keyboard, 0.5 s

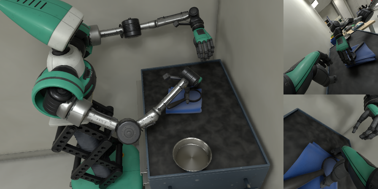R 123 849 870, 0 100 0, 25 0 97, 96, tips 15 -12 123, 21 105 124, 4 106 125, -13 107 122, -28 104 102. L 200 744 1007, 5 93 -37, -14 37 92, 41, tips 15 -19 124, 21 -75 125, 4 -75 125, -13 -75 122, -28 -78 109. Camera 889, -9 69 72, 99 13 0

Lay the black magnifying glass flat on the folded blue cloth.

R> d1 r7 L> x1
